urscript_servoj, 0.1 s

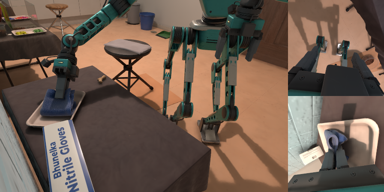R joints -4 46 9 56 -81 35 24, 438 -595 44, 76 4 -65, -64 -3 -76, 10. L joints 67 15 -84 107 69 -97 90, 347 -9 204, 0 0 -100, 0 -100 0, 94. Torso joints 16. Camera 976 -285 432, -83 -2 -56, -6 100 5
servoj([-0.0631, 0.8075, 0.1511, 0.9738, -1.4188, 0.6153, 0.4148]) # right
rq_move(228) # right
servoj([1.1675, 0.2588, -1.4574, 1.8652, 1.1981, -1.6853, 1.5632]) # left
rq_move(0) # left
set_torso([0.016])

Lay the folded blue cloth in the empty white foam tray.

servoj([-0.0805, 0.8207, 0.1514, 0.9998, -1.4215, 0.6107, 0.4408]) # right
rq_move(198) # right
